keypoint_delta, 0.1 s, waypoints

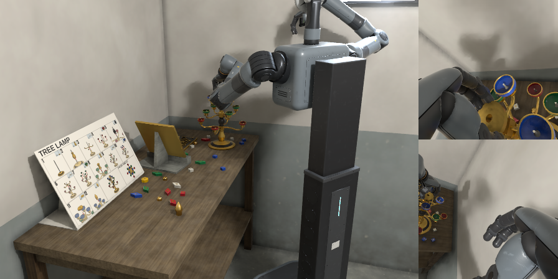R 469 168 2089, -1 100 0, -64 -1 77, 58, tips 17 10 123, 27 84 124, 6 84 124, -13 40 66. L 57 503 2151, -1 100 0, 46 1 -89, 45, tips 17 -17 124, 26 -78 124, 6 -79 124, -14 -43 56. Base. Camera 810, -1 34 94, 100 2 0

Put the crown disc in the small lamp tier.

R500500499498500504504500497t500501500i500499500m500500500r500500500 L501510501492500511506500485t503472493i499515497m500514497r500500500 B500500500
